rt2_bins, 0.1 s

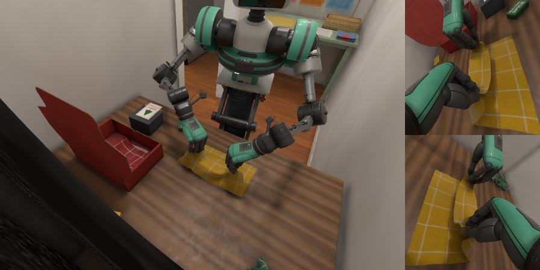R 508 -63 92, 2 3 -100, 52 86 4, 0, tips 15 37 126, 22 51 126, 4 50 127, -13 47 122, -28 49 109. L 535 91 93, 2 -4 -100, -21 98 -5, 0, tips 15 -36 125, 21 -50 126, 4 -48 126, -12 -47 122, -28 -48 109. Base. Camera 1012 124 694, -67 -23 -70, -36 93 4

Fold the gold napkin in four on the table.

0 124 129 125 127 128 129 255 128 128 128 128 128 128 128 128 128 128 128 128 128 128 128 123 129 125 129 128 128 255 128 128 128 128 128 128 128 128 128 128 128 128 128 128 128 128 128 128
